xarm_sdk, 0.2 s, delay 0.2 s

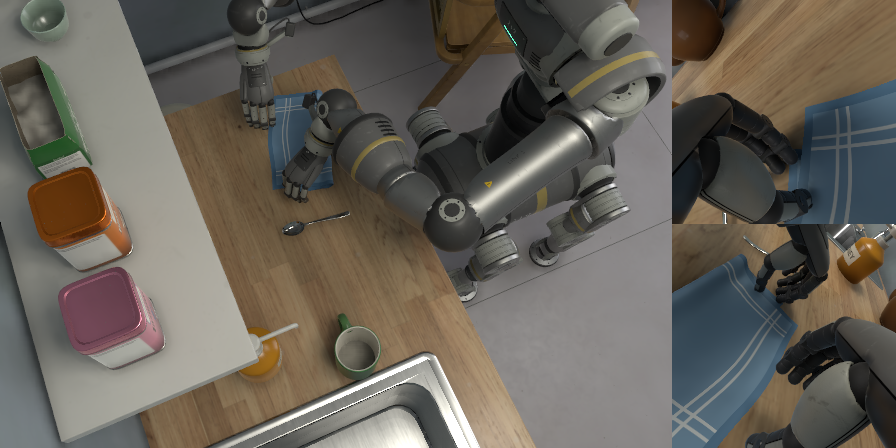R 620 -147 53, 1 1 -100, 26 96 2, 50, tips 12 8 104, 18 70 105, 4 71 106, -10 71 102, -23 73 92. L 613 16 13, -4 9 -99, -95 -31 1, 21, tips 13 -23 104, 17 -55 105, 3 -56 105, -11 -57 102, -23 -58 92. Camera 787 578 1275, -15 -34 -93, -92 40 0
right.set_servo_cartesian([619.6, -146.9, 52.8, 179.1, 0.3, 164.8])
right.set_gripper_position(527)
right.move_thumb(12.5, 7.8, 104.4)
right.move_index(17.7, 70.2, 105.2)
right.move_middle(3.5, 70.5, 105.5)
right.move_ring(-10.5, 70.9, 102.1)
right.move_little(-23.2, 73.0, 91.6)
left.set_servo_cartesian([613.1, 16.5, 13.1, 179.3, 5.7, -72.3])
left.set_gripper_position(218)
left.move_thumb(12.6, -22.6, 104.3)
left.move_index(17.4, -55.4, 104.9)
left.move_middle(3.3, -56.4, 105.4)
left.move_ring(-10.7, -57.1, 102.5)
left.move_little(-23.1, -58.2, 91.7)

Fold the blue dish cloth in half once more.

right.set_servo_cartesian([620.0, -146.8, 52.9, 179.1, 0.3, 164.8])
right.move_thumb(12.5, 8.3, 104.4)
right.move_index(17.7, 70.3, 105.2)
right.move_middle(3.5, 70.1, 105.5)
right.move_ring(-10.4, 70.8, 102.1)
right.move_little(-23.0, 72.7, 91.7)
left.set_servo_cartesian([608.6, 18.2, 9.4, 179.3, 5.8, -80.5])
left.set_gripper_position(337)
left.move_thumb(12.7, -16.5, 104.8)
left.move_index(17.8, -62.9, 106.2)
left.move_middle(3.3, -59.3, 105.4)
left.move_ring(-10.7, -60.1, 102.5)
left.move_little(-23.1, -62.2, 91.7)
